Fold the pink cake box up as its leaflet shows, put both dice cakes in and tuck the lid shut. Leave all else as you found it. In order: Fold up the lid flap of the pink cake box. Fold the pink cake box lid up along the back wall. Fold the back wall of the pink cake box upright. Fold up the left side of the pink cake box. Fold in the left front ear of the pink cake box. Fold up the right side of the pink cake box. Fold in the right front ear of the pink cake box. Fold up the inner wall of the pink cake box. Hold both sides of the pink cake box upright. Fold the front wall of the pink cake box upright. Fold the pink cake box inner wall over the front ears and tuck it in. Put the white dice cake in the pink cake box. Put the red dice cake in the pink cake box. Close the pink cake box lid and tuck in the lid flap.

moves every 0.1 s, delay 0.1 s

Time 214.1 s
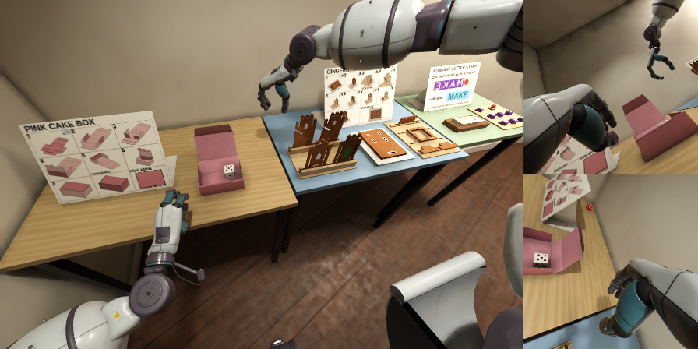C549 R512602427514598512413507549055t521520653i530595655m506595654e612516340 L438630332490550586506586450010t521457654i530427655m506427654e358612196

Le517518480
Le519518480
Le520519480
Le522519480
Le523519480
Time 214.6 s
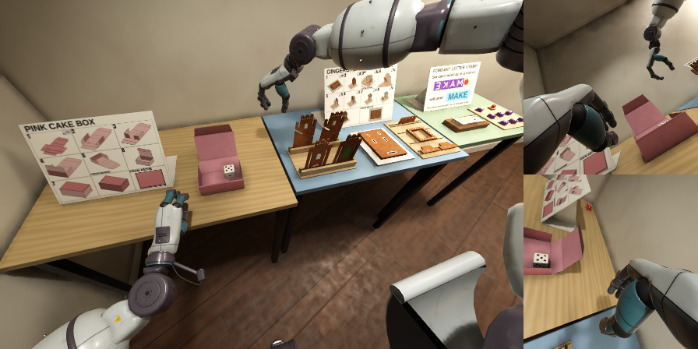C549 R512602427514598512413506549055t521520653i530595655m506595654e612516340 L438630332490550586506586450010t521457654i530427655m506427654e366621186

Le525519481
Le527519480
Le528519481
Le522513486
hold
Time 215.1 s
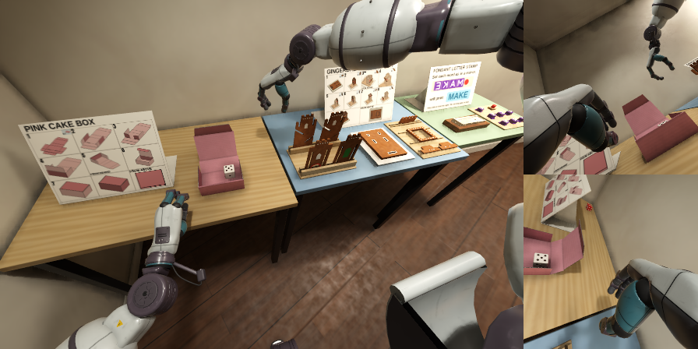C549 R512602427514598512413506549055t521520653i530595655m506595654e612516340 L438630332490550586506586450010t521457654i530427655m506427654e379630176

hold
hold
hold
hold
hold
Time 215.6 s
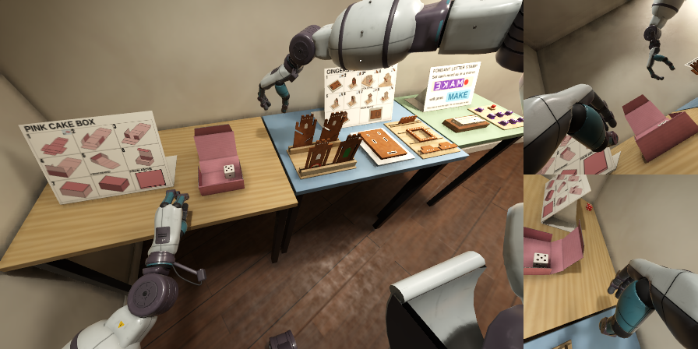C549 R512602427514598512413507549055t521520653i530595655m506595654e612516340 L438631332490550586506587450010t521457654i530427655m506427654e382632175

B504500505
B511500515
B520501529
B529501541
B538502552
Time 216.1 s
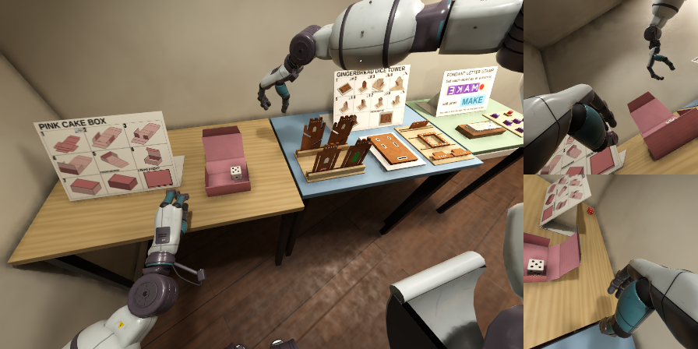C549 R512601427514598512413506549055t521520653i530595655m506595654e614517338 L437630332490550586506587450010t521457654i530427655m506427654e381632176

B545502562
B550503570
B554504576
B557505580
B559505583
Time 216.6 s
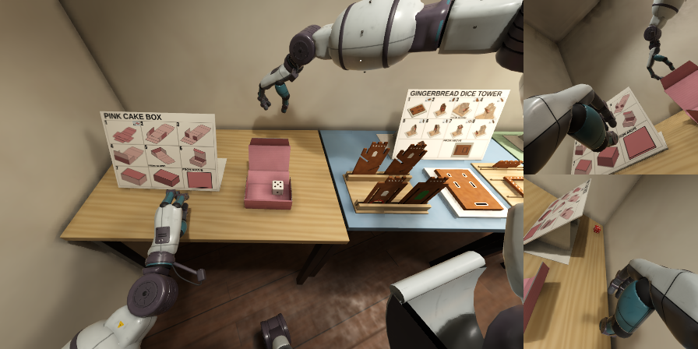C549 R512602427514598512413506549055t521520653i530595655m506595654e616516334 L437630332490550586506587450010t521457654i530427655m506427654e381632176

B559505584
B558504582
R500499499 B555504578
B551504572
B545503565
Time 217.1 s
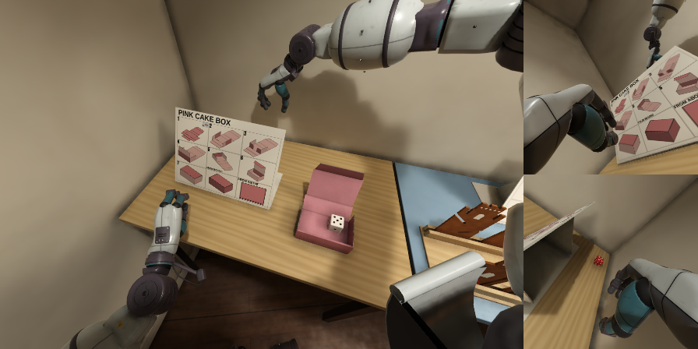C549 R512602427514598511413507549055t521520653i530595655m506595654e616516334 L438631331491550586506586450010t521457654i530427655m506427654e381631175

B539502556
B532501545
B524501533
B515500520
B506500509
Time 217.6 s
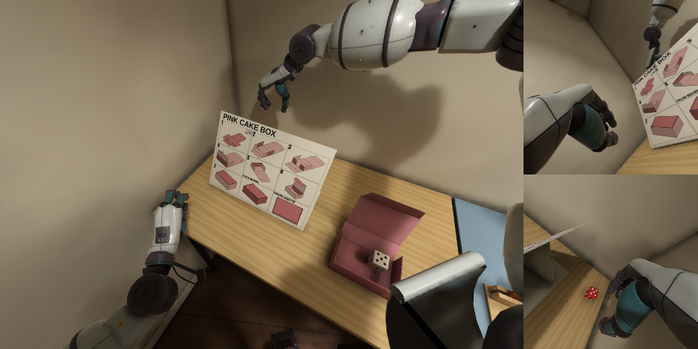C549 R512602427515598511413507549055t521520653i530595655m506595654e614516338 L438631331491550586506586450010t521457654i530427655m506427654e382631174

hold
hold
hold
hold
hold
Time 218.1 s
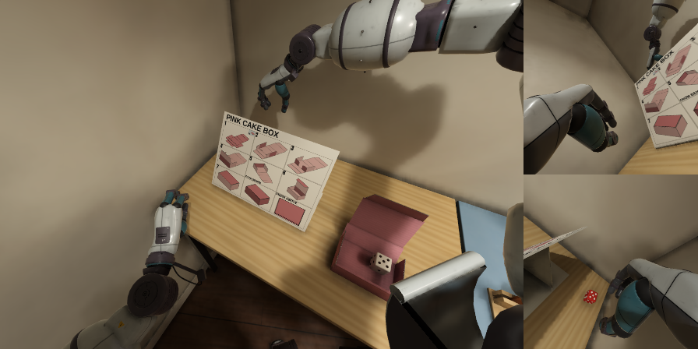C549 R512602427514598512413506549055t521520653i530595655m506595654e612516341 L438630332490550586506587450010t521457654i530427655m506427654e381632175

hold
hold
hold
hold
R498503502500499500500
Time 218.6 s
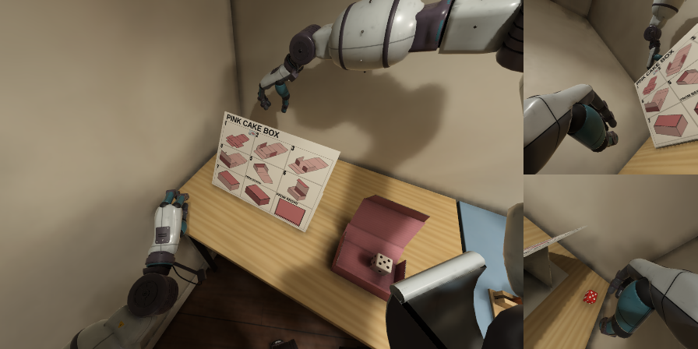C549 R512602427514598512413507549055t521520653i530595655m506595654e612516340 L438630332490550586506587450010t521457654i530427655m506427654e381632175

R488516511501496498500t500497500i500504500m500504500
R477531519502493496500t500493500i500507500m500507500
R469542523502490495500t500490500i500510500m500510500e459521524
R468544522502490496500e458522522
R473545518502492497500e462525519
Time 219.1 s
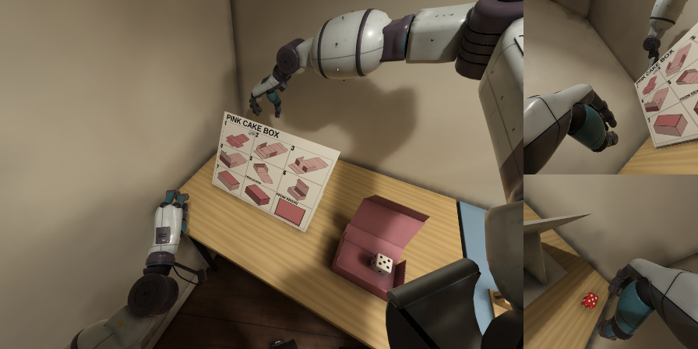C549 R503614434517597515409510540070t521513653i530603655m506603654e602522346 L438631332490550586506587450010t521457654i530427655m506427654e382632175

R479547515502494497500e466528515
R486552511502496498500e473531512
R491551508e479529508
R496536504e489520504
Re496507501
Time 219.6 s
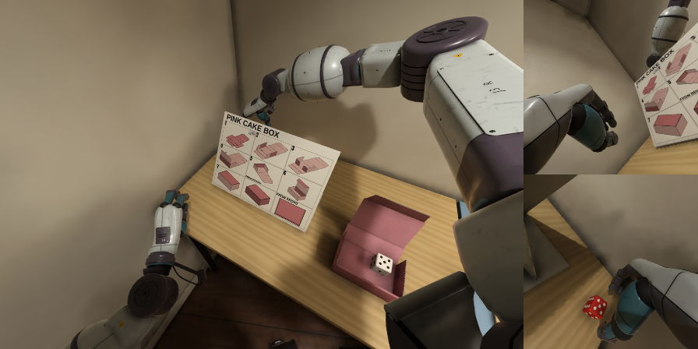C549 R495637440520596518406513533075t521510653i530605655m506606654e586536354 L438631332490550586506586450010t521457654i530427655m506427654e382632175

R500500500
hold
hold
hold
hold
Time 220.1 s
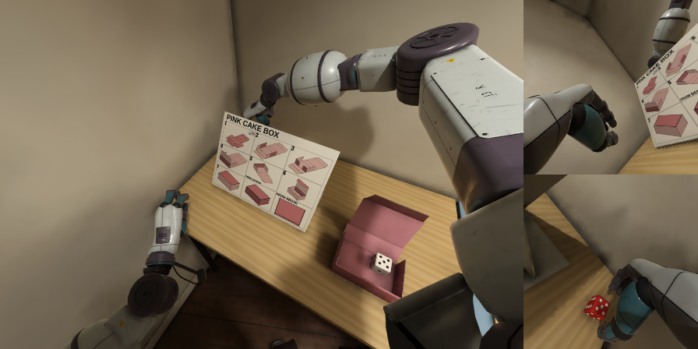C549 R494640441519596519406512533075t521510653i530605655m506606654e584538354 L438631332490550586506587450010t521457654i530427655m506427654e382632175

R500500501
hold
hold
hold
R500513500
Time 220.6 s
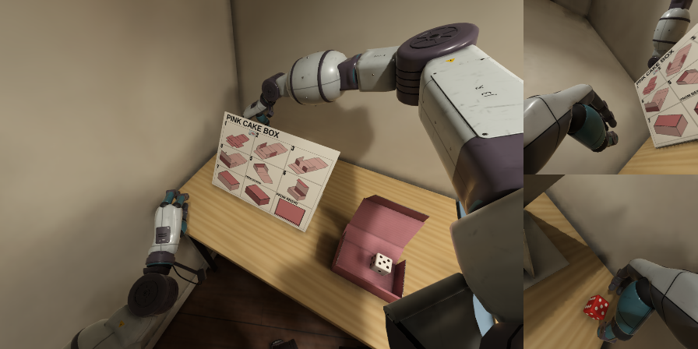C549 R494640441519596519406512533075t521510653i530605655m506606654e584538354 L438631332490550586506587450010t521457654i530427655m506427654e382632175

R500526499
R500533499e494516502
R500525500e495512502
R500516499e496508501
R500510499e498506500
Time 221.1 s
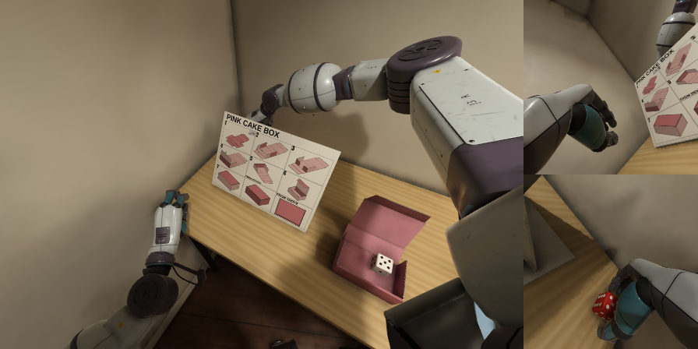C549 R495651440520596518406513533075t521510653i530605655m506606654e582544354 L438630331490550586506586450010t521457654i530427655m506427654e382632174

R500504500e499502500
hold
hold
hold
hold
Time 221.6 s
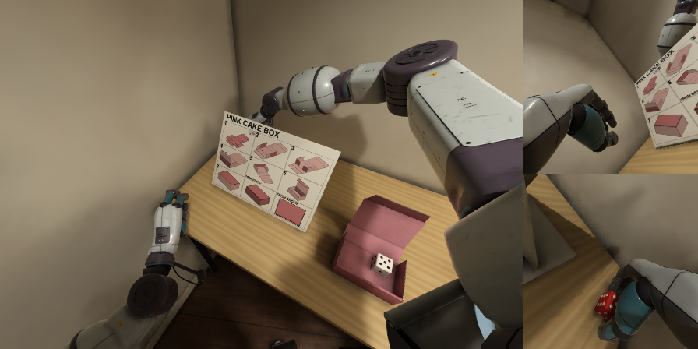C549 R495653440519596519406512533075t521510653i530605655m506606654e582545355 L438630332490550586506587450010t521457654i530427655m506427654e382632175

hold
hold
R500500499
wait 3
Rt500505500i500496500m500497500
Rt500508500i500493500m500493500
Rt500511500i500490500m500490500
Rt500511500i500489500m500489500
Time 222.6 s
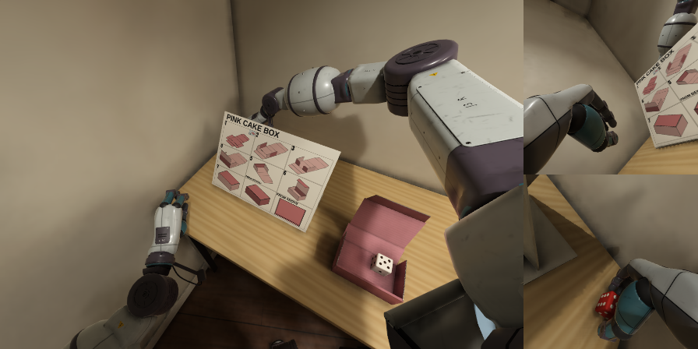C549 R495653440519596519406512533068t521514653i530602655m506603654e582545355 L438630332490550586506587450010t521457654i530427655m506427654e382632175

Rt500510500i500489500m500489500
Rt500509500i500490500m500489500
Rt500507500i500495500m500495500
Rt500498500i500499500m500499500
Rt500503499i500498499
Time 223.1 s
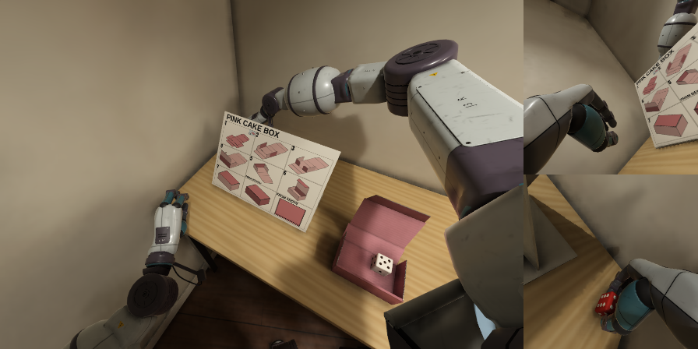C549 R495653440519596519406512533042t521526654i530588655m506588655e582545355 L438630332490550586506587450010t521457654i530427655m506427654e382632175

Rt501507498i500495499m500498499
Rt501512498i500493499m500497499
Rt501510498
Rt501511498i499491498m500495499
hold
hold
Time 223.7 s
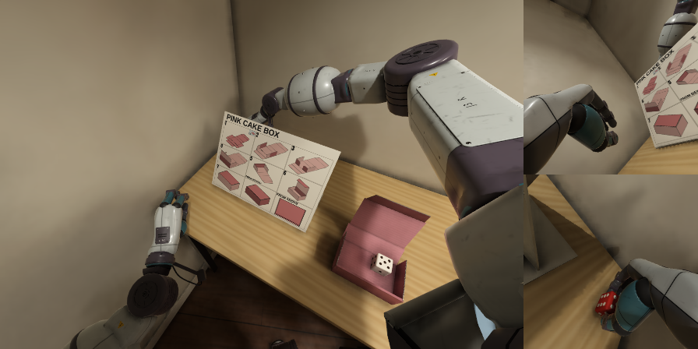C549 R495653440519596519406512533040t522527653i530587655m506588654e582545355 L438630332490550586506587450010t521457654i530427655m506427654e382632175

hold
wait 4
R500491499
R500480499
R500463499e509478497
R501454497e511473496
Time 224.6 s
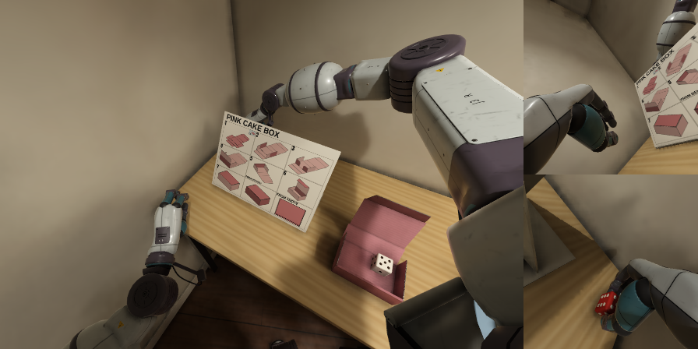C549 R495649440519596519406512533040t522527653i529587654m505587654e583543354 L438630331490550586506587450010t521457654i530427655m506427654e382632174

R502447498e513470495
R503448497e513472495
R506448494499501500500e516472493
R511447490499502500500t500511498e520469490
R515449484500503500500e526468486
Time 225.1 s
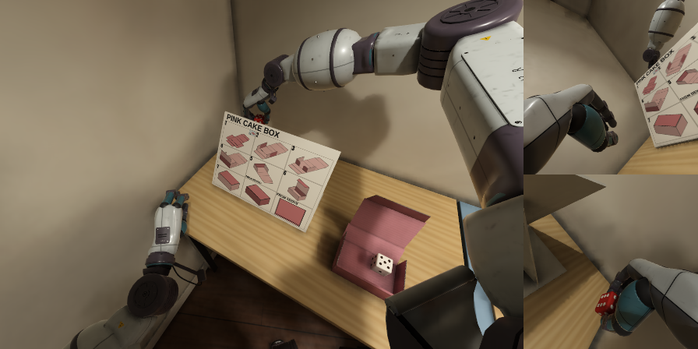C549 R497622438519596519407512534040t522527653i529587654m505587654e590529352 L438630332490550586506587450010t521457654i530427655m506427654e382632174

R519453478499505500500e529470484
R522456475499505500500e532473481
R522459477499505500500e530477481
R514474485e519485487
R506492494
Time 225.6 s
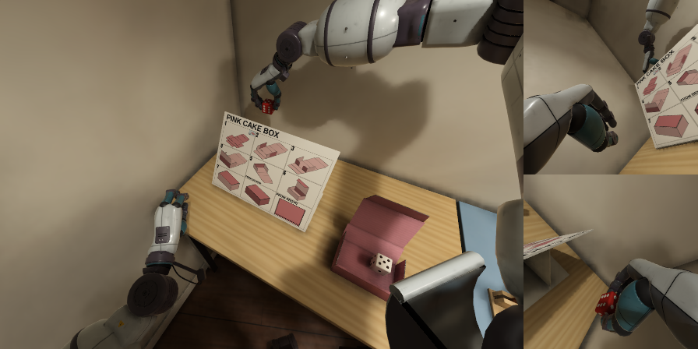C549 R506600428520596518409511540040t521527653i529587654m505587654e605515344 L437630332491550586506587450010t521457654i530427655m506427654e381632175

hold
hold
hold
R500499499 B497500497
B489499487
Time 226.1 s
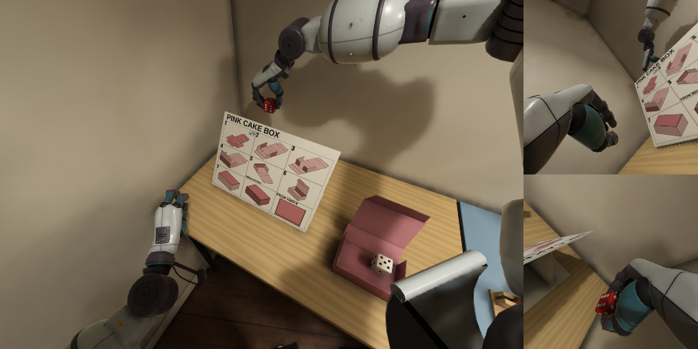C549 R507599427521596517409512541040t521527653i529587654m505587654e607513342 L438631332490550586506587450010t521457654i530427655m506427654e382632174

B478499473
B466499459
B455499447
B445498436
B439499428
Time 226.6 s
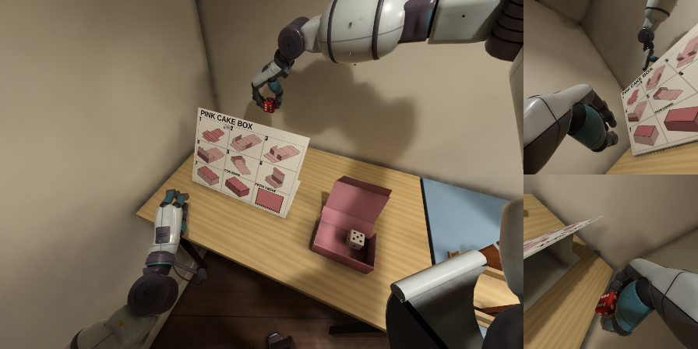C549 R507599427521596516409513541040t521527653i529587654m505587654e602513346 L438631332490550586506586450010t521457654i530427655m506427654e382632174

B435499422
B433500420
B434500421
B437500424
B442499430
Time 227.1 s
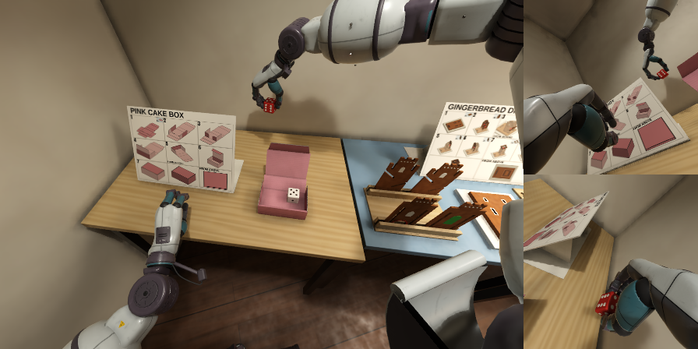C549 R507599427520597517409512541040t521527653i529587654m505587654e606513342 L437631332490550586506587450010t521457654i530427655m506427654e381632175

B449499439
B459499451
B470499463
B481499477
hold
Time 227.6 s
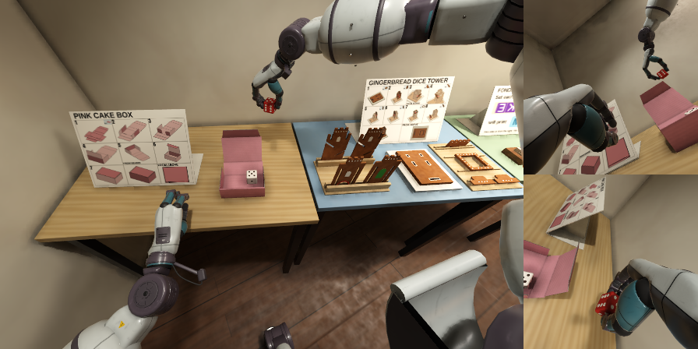C549 R507598427520596517409511541040t521527653i529587654m505587654e604513345 L437630332490550586506587451010t521457654i530427655m506427654e381632176

hold
hold
hold
hold
hold
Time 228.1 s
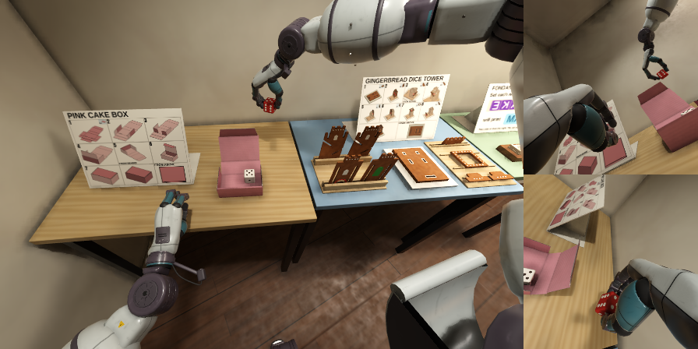C549 R507599427521596517409512540040t521527653i529587654m505587654e607513342 L438631332490550586506586450010t521457654i530427655m506427654e382632174

hold
hold
Rt499511498i501492499
hold
hold
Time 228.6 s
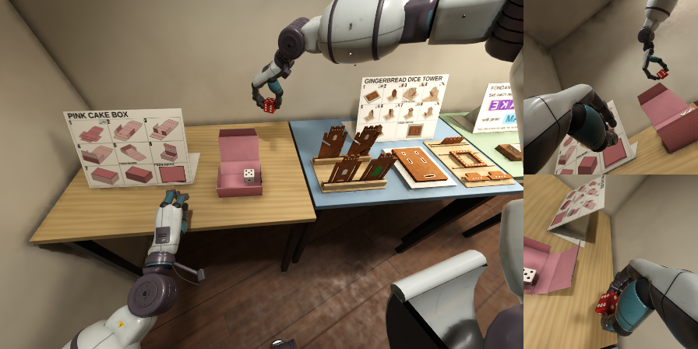C549 R507599427521596517409512541040t521527653i530587655m505587654e607513342 L438631332490550586506587450010t521457654i530427655m506427654e382632174

R497500488500505500500
R492500472500512500500e506496496
R488500462500517500500e507495495
R488501460501519500500
R488500461501519500500
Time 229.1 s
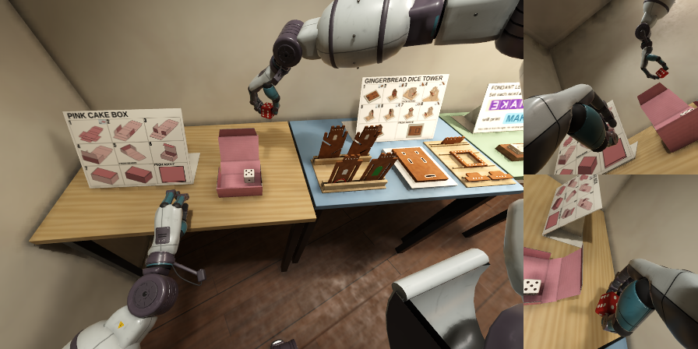C549 R504599417523597513416512553040t520527653i531587655m506587654e608512341 L438630332490550586506586450010t521457654i530427655m506427654e382632174

R487501460500519500500t502511498
R487502460499519500500
R487500461500519499500e487488503
R484503463500519499500e480487506
R480508465500519500500e472491510
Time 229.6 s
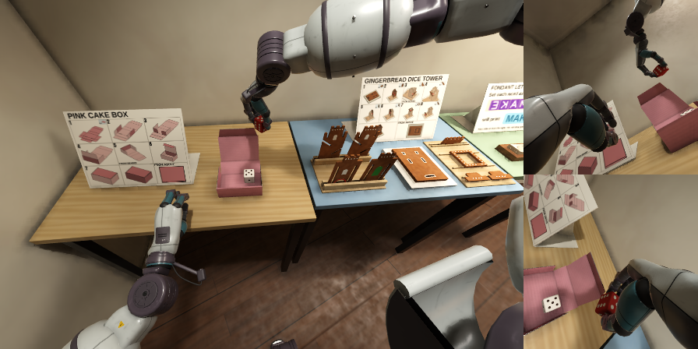C549 R498600395526596506441511580040t521527653i531587655m506587654e606507341 L438630332490550586506587450010t521457654i530427655m506427654e381632175

R473519471499519499500e462500517
R467528478499518499500e451505521
R462533483499517499500e443509522
R460534485500517500500e441513520
R460534486500516500500e441517518
